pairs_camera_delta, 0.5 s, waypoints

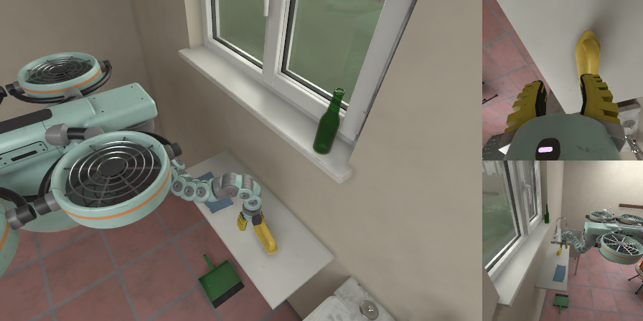R 37 247 1077, -2 70 71, 92 -26 29, 51. Camera 1961, 2 -70 -71

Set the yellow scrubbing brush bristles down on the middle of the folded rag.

position x=+67 y=+2 z=+19 rotation rx=-0.1 ry=+0.0 rz=+0.0 grip=-9
